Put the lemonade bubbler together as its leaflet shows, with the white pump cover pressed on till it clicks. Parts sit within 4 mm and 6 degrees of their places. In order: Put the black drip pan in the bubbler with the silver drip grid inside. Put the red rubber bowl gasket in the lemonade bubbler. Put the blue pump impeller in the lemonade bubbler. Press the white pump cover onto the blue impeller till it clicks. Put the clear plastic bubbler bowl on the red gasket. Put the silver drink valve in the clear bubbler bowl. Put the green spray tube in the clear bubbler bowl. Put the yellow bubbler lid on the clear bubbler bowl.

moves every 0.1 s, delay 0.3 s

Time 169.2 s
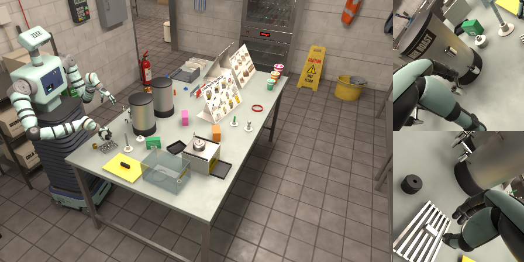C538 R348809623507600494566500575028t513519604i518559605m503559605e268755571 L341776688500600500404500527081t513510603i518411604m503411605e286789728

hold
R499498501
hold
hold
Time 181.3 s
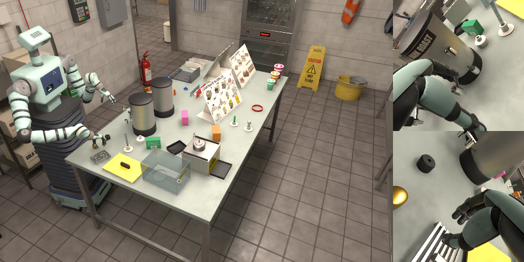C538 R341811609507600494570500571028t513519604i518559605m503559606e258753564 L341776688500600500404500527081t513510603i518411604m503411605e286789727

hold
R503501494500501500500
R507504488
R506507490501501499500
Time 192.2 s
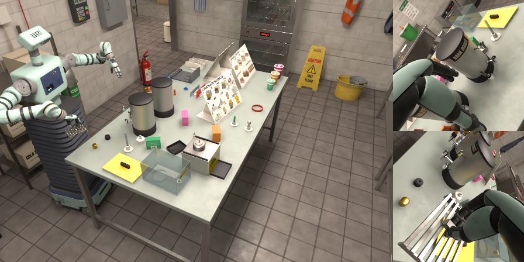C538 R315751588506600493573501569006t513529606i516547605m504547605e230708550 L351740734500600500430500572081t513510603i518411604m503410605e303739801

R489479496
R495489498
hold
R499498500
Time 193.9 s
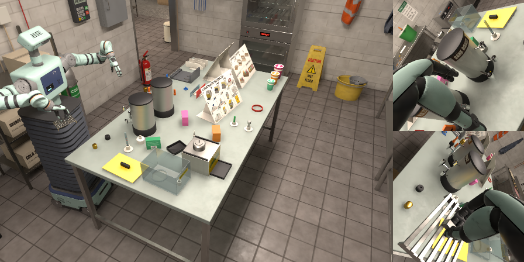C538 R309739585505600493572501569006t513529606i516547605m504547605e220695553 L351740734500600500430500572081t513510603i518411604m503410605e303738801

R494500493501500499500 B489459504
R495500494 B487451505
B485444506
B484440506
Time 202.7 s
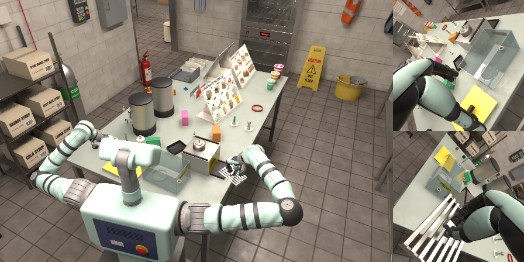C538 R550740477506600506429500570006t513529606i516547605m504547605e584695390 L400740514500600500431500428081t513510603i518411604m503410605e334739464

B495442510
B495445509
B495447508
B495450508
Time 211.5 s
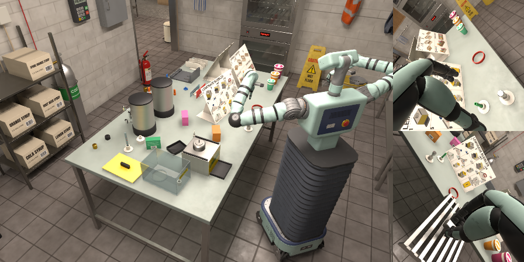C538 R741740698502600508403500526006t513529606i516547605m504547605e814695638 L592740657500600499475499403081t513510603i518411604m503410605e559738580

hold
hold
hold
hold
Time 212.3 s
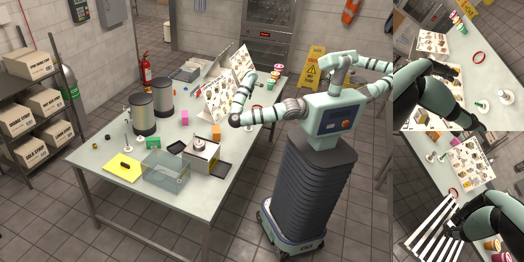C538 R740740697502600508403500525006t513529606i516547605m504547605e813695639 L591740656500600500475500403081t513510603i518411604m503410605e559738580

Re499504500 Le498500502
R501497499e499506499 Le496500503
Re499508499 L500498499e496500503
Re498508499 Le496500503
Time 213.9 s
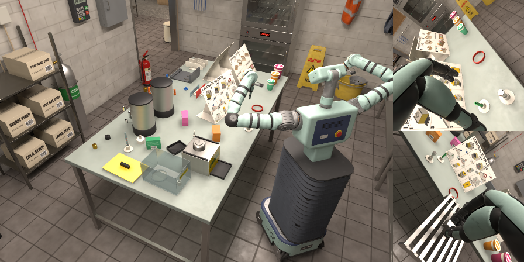C538 R740739698503600508403500525006t513529606i516547605m504547605e810711638 L591739656500600500475500403081t513510603i518411604m503410605e554740584

L500500498
hold
hold
hold
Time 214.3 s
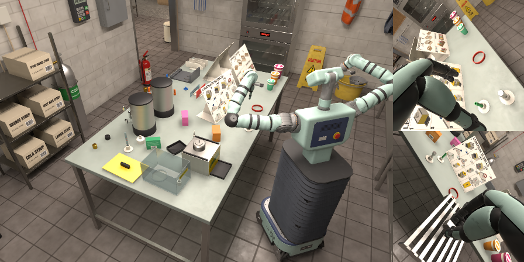C538 R740739698502600508403500525006t513529606i516547605m504547605e809713638 L591740656500600500475500403081t513510603i518411604m503410605e554740584

hold
B503500503
B514502514
B528505528
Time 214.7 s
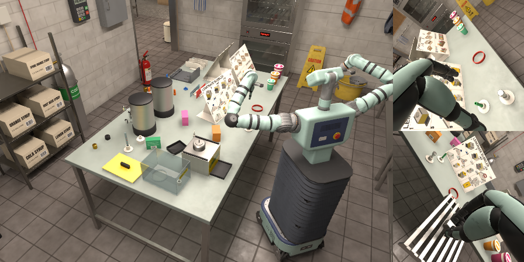C538 R740739698502600508403500525006t513529606i516547605m504547605e809713638 L591740656500600500475500403081t513510603i518411604m503410605e554740584

B538507538
B540507540
B533506532
B518503517
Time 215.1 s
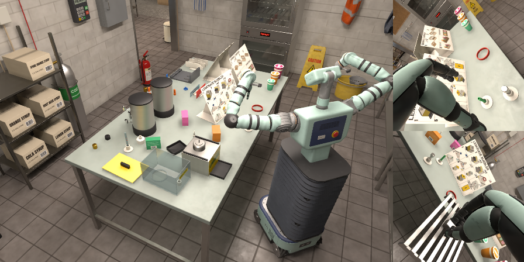C538 R728739710501600509402500518006t513529606i516547605m504547605e800714657 L583739657500600500483500402081t513510603i518411604m503410605e550740584

hold
hold
hold
hold
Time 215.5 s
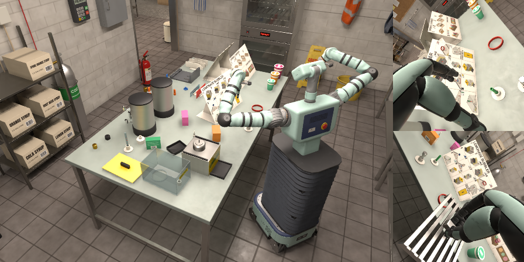C538 R714739721502600508401501512006t513529606i516547605m504547605e792712670 L573740660500600500489500401081t513510603i518411604m503410605e546740583

hold
hold
hold
hold
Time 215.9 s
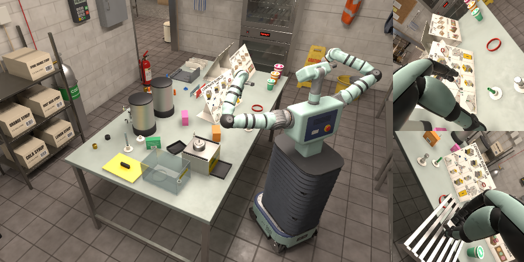C538 R716740721501600508401500512006t513529606i516547605m504547605e792714672 L574740659500600500489500401081t513510603i518411604m503410605e546740584

hold
hold
L498500502500499499500
L492503506498494497500
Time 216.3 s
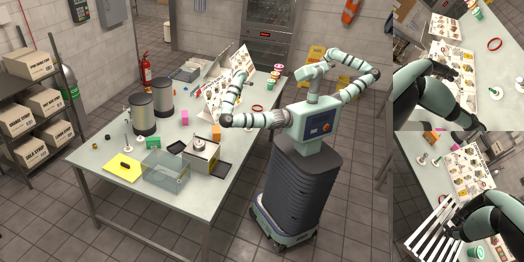C538 R715739720501600508401500512006t513529606i516547605m504547605e792713671 L574740659500600500489500401081t513510603i518411604m503410605e546740583

L483508509496487495500e499499503
L473514513494478493500e499503507
L462522516491470491500e498503510
L451531517489463491500e498500509
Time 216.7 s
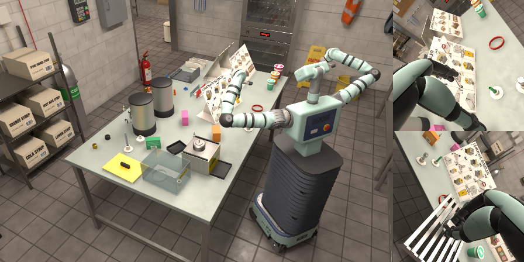C538 R715740721501600508401500512006t513529606i516547605m504547605e792713672 L568743663507600496503495400081t513510603i518411604m503410605e546740584

L441541515487455493500e499500511
Re500499501 L434549507486450497500
L428554495486447502500e499501510
L425557483485445507500e499502510
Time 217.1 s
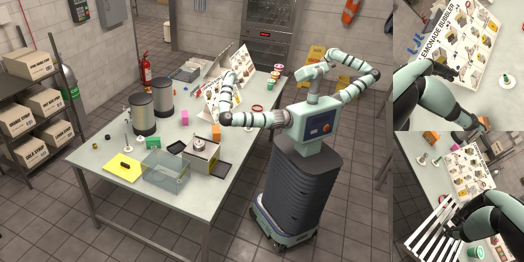C538 R715739721501600508401500512006t513529606i516547605m504547605e792713671 L549756669524596487550476417081t513510603i518411604m503410605e546740589

L423549469485445515500e499498512
L426544457485448521500e499501511
L432531449486454525500e500500508
L441519445487461528500e500499507
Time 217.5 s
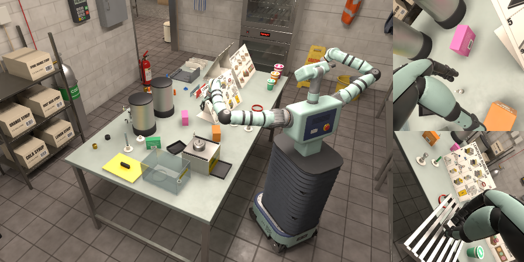C538 R715740721501600508401500512006t513529606i516547605m504547605e792713671 L516780663527595487595472487081t513510603i518411604m503410605e545741593

L450507446488468528500e500497507
L460499453490475526500e500501506
L471494463492482521500e501501503
L482493475495489515500e500501502
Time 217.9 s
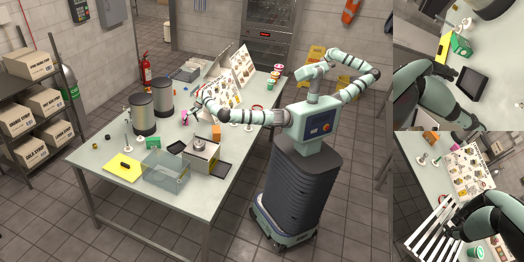C538 R715739721501600508401500512006t513529606i516547605m504547605e792713671 L488790640500597477587511548081t513510603i518411604m503410605e545740597

L492495487497495508500e500500502
hold
hold
L501498499500500501500
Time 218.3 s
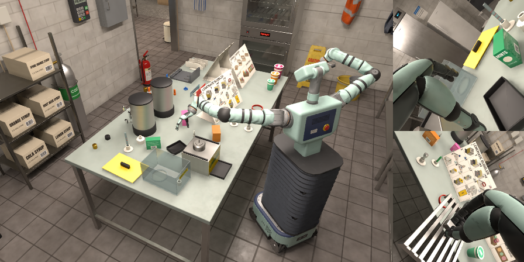C538 R715739721501600508401500512006t513529606i516547605m504547605e792713671 L478789629484593468572533561081t513510603i518411604m503410605e545740597

hold
L501503500t500495501i500505501m500505500
L502512500t500490501i500510501m500511500
L502521499t500489501i500512501m500512500
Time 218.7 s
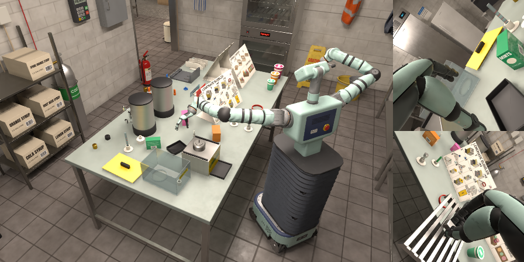C538 R715739721501600508401500512006t513529606i516547605m504547605e792713671 L478788629483593467571534561081t513510603i518411604m503410605e545740597

L502531499t500487500i500512500m500512500
L502537500500501500500t500488500i500511500m500512500
L502536500t500488500i500511500m500512500
L502530500t500487500i500511500m500512500
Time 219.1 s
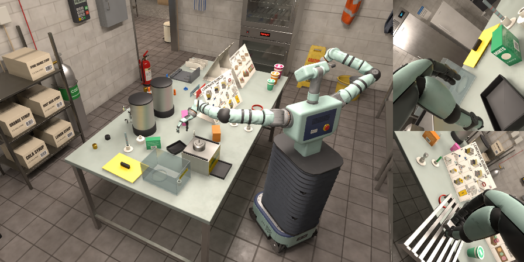C538 R715739721501600508401500512006t513529606i516547605m504547605e792713671 L478798629483593467571534561063t513499605i518424606m504423605e545744599

L501521500t500496500i500502500m500501500
L501513499t501485498i500509499m500504499
Lt500499500i500504500m500504500
Lt500499500i500502500m500501500
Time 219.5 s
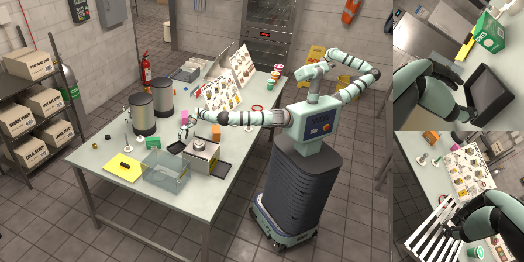C538 R715739721501600508401500512006t513529606i516547605m504547605e792713671 L479812629483593467572534561037t513485605i518436606m504435605e546751602

Lt501487497i500510498m500507499
Lt500501500i500500499m500502500
L501499500i500499500
Lt499507501
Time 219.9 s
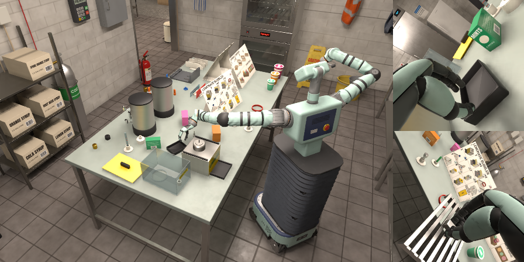C538 R715739721501600508401500512006t513529606i516547605m504547605e792713671 L479814629483593467572534561029t513480604i518440605m504438605e546752602

L501504499
L501509499
L501512499
L501513499
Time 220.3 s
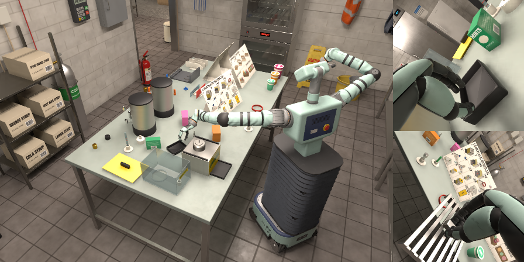C538 R715739721501600508401500512006t513529606i516547605m504547605e792713671 L479815629483593467572534561029t513482604i518440605m504440605e546753603

L501512499
L501509499
L501505499
hold
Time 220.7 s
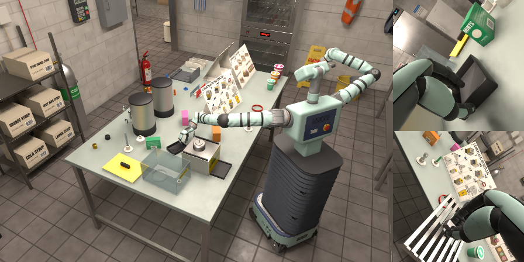C538 R715739721501600508401500512006t513529606i516547605m504547605e792713671 L479821629483593467572534561030t513482604i518440605m504440605e546757605

hold
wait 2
L501498499
L501497499
hold
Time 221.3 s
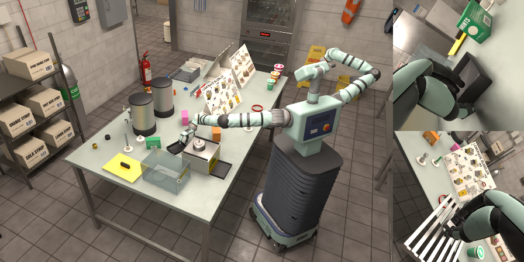C538 R715739721501600508401500512006t513529606i516547605m504547605e792713671 L479823629483593467572534561030t513482604i518440605m504440605e547758605

hold
L501498499
hold
Lt500495500i500504500m500505500
hold
Li500505500m500505500
L501498499t500496500i500505500m500505500
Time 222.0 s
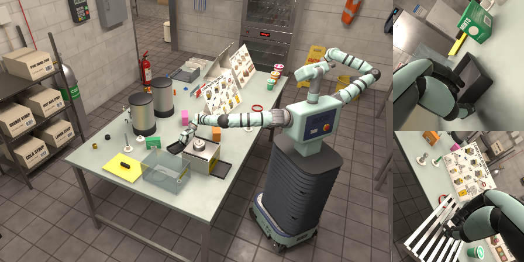C538 R715739721501600508401500512006t513529606i516547605m504547605e792713671 L479823629483593467572534561028t513481604i518440605m504440605e546757605

Lt500497500i500505500m500505500
Lt500497500i500505500m500505500
Lt500497500i500505500m500505500
Lt500497500i500505500m500505500
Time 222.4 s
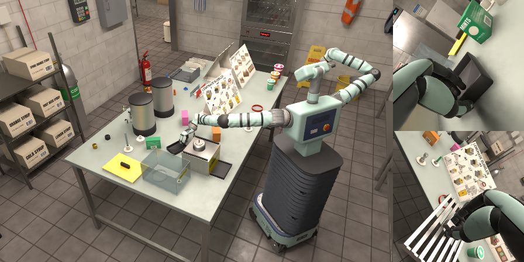C538 R715739721501600508401500512006t513529606i516547605m504547605e792713671 L479822629483593467572534561015t513475604i518447605m504448605e546757605

Lt500496500i500505500m500505500
Lt500496500i500505500m500505500
Lt500496500i500505500m500505500
Lt500496500i500505500
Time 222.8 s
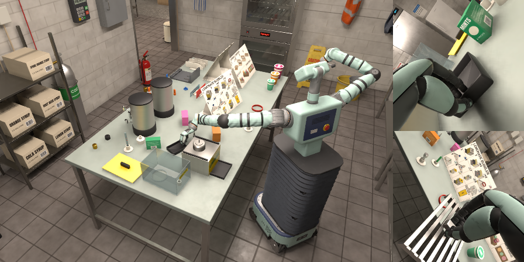C538 R715739721501600508401500512006t513529606i516547605m504547605e792713671 L479822629483593467572534561006t513472604i518453605m504454605e546757605

Lt500496499i500504499m500502499
Lt502482492i499512494m500506496
Lt504470483i498519488m501511493
Lt505466479i498521486m501512492
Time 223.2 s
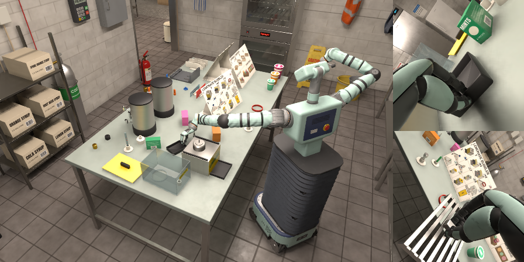C538 R715739721501600508401500512006t513529606i516547605m504547605e792713671 L479822629483593467572534561001t513470605i518457606m504456606e546757605

Lt505467481i497522487m502513493
Lt504469482m503513493
Li498524486
Lm502513492
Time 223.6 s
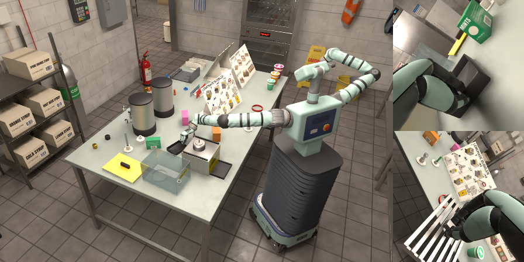C538 R715739721501600508401500512006t513529606i516547605m504547605e792713671 L479823629483593467572534561000t513466603i517457605m502457605e546757605

hold
L501493499500501501500
L503481500
L508470503500504500500
L517462507500511500500
L524462511500516499500
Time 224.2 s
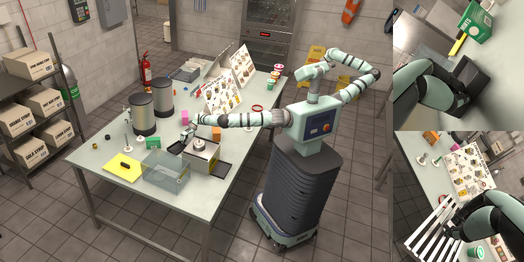C538 R715739721501600508401500512006t513529606i516547605m504547605e792713671 L479821629482593467572535560000t513466603i518457605m503457605e546755603

L527467512499518499500
L528472513499518499500
L528476513499518499500
L528477513499518499500
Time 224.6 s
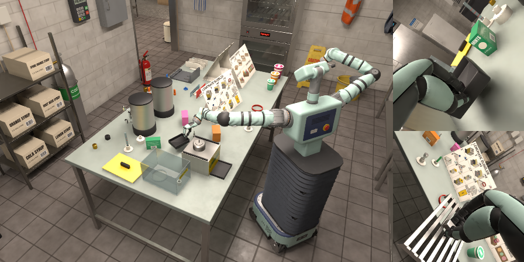C538 R715739721501600508401500512006t513529606i516547605m504547605e792713671 L488804634475593472584535542000t513466603i517457605m503457605e545742592

L528478513500518499500
L528478513500519500500
L528477513499519500500
L528477513499519499500
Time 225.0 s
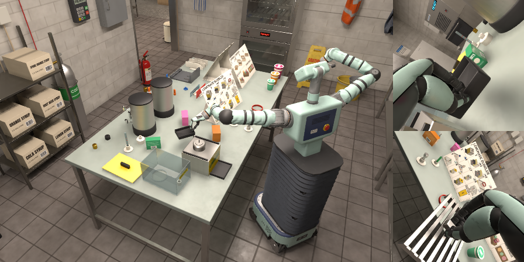C538 R715739721501600508401500512006t513529606i516547605m504547605e792713671 L500794640469593479592535517000t513466603i517457605m503457605e547733584

L527478513500519499500
L527478513500518499500
L527478513500518499500
L527478513500519500500
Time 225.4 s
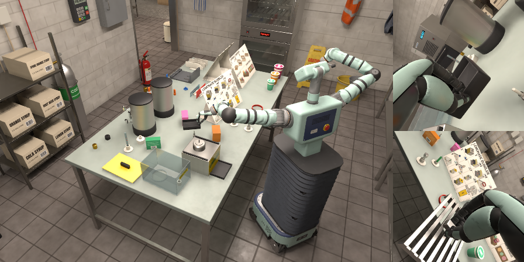C538 R715739721501600508401500512006t513529606i516547605m504547605e792713671 L511786645465593487593535493000t513466603i517457605m503457605e550726578

L528477512499519500500
L528477512499519500500t503470482m502514491
L527478513500519500500
L527478513500519499500
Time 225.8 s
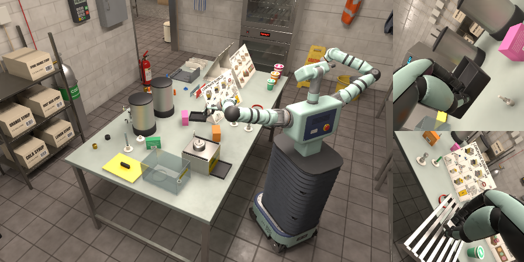C538 R715739721501600508401500512006t513529606i516547605m504547605e792713671 L524775652462593497586534463000t513466603i517457605m503457605e553721573

L527477513500520499500
L527477513500520500500e506497491
L527477513500519500500
L526478513500519500500
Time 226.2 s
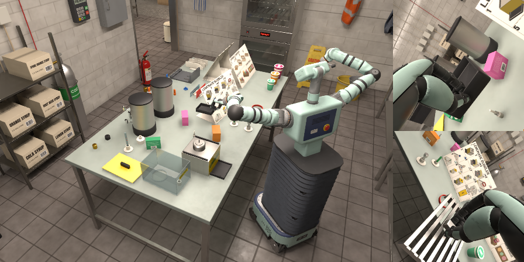C538 R715739721501600508401500512006t513529606i516547605m504547605e792713671 L535768657463593506575534442000t513466603i517457605m503457605e557716568

L527478513500519500500
L527477513500519500500
L525478513500519500500
L521481511500516500500
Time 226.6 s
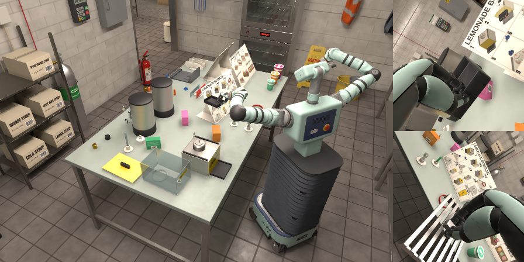C538 R715739721501600508401500512006t513529606i516547605m504547605e792713671 L548757664466593517552533421000t513466603i517457605m503457605e559715565

L516485508501512499500
L511490504501508499500
L505495501
hold
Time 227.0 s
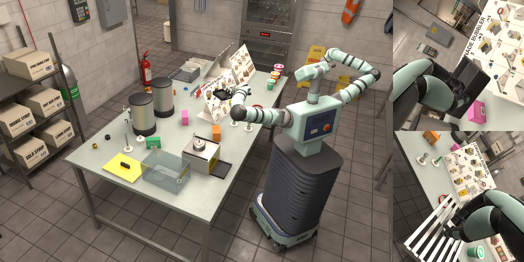C538 R715740721501600508401500512006t513529606i516547605m504547605e792713671 L557750669470593523534533412000t513466603i517457605m503457605e559715566

Lt502471483
hold
B498502504
B492510517
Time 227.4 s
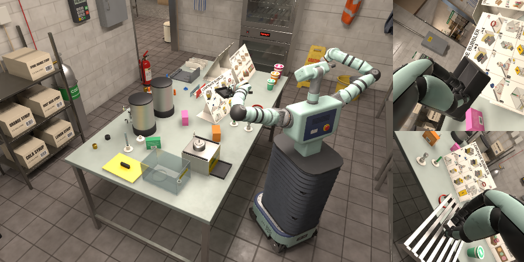C538 R715739721501600508401500512006t513529606i516547605m504547605e792713671 L559749670472593525530533410000t513466603i517457605m503457605e559715566

B483520534
B476526546
B474527549
B478523542
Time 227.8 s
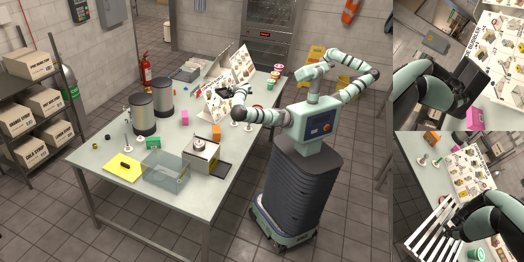C538 R707741720500600507400500506006t513529606i516547605m504547605e785713672 L554749660470593523535533412000t513466603i517457605m503457605e559715553

B487514526
B495507512
B496509513
Li498524485m502515490 B493518525
